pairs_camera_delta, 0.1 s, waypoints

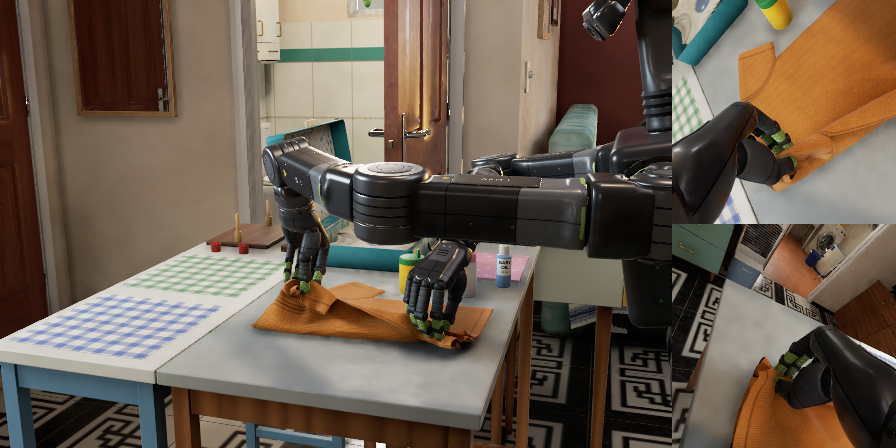R 165 167 1183, -4 99 14, -66 8 -75, 3, tips 16 41 123, 20 58 125, 4 59 124, -13 55 122, -28 56 109. L -48 108 1292, -12 99 -12, -36 -16 -92, 3, tips 15 -37 124, 21 -54 126, 4 -56 125, -12 -49 122, -28 -51 109. Base. Camera 460, -2 -98 -22

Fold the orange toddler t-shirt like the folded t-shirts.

R: position x=+7 y=-11 z=+6 rotation rx=-3.1 ry=-0.6 rz=+2.9 grip=-3 thumb thumb_x=+0 thumb_y=+4 thumb_z=-1 index index_x=+0 index_y=-4 index_z=-1 middle middle_x=+0 middle_y=-3 middle_z=-1 ring ring_x=+0 ring_y=+0 ring_z=+0 little little_x=+0 little_y=+0 little_z=+0 | L: position x=+0 y=+0 z=+0 rotation rx=+0.4 ry=-0.4 rz=-0.1 grip=-3 thumb thumb_x=+0 thumb_y=-2 thumb_z=+0 index index_x=+0 index_y=+1 index_z=-1 middle middle_x=+0 middle_y=+1 middle_z=-1 ring ring_x=+0 ring_y=+0 ring_z=+0 little little_x=+0 little_y=-1 little_z=+0 | base forward=+0 left=-1 turn_left=+0.0
